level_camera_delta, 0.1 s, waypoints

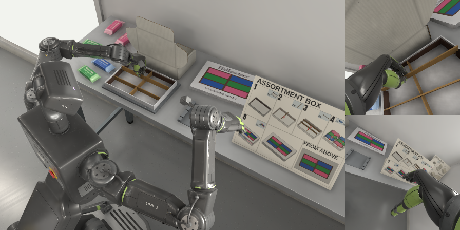R 129 1030 773, 0 100 0, 75 0 66, 96, tips 15 -12 123, 21 106 124, 4 106 125, -13 107 122, -28 104 102. L -195 1281 1338, 1 100 0, -53 0 -85, 0, tips 14 -40 124, 23 -52 125, 5 -53 125, -10 -43 56, -22 -42 51. Base. Camera 1329, -3 76 64, 100 3 0

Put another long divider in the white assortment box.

R500500500 L499514499501500502500t503480492i498511495m501510495r500501500l501500500 B500500500
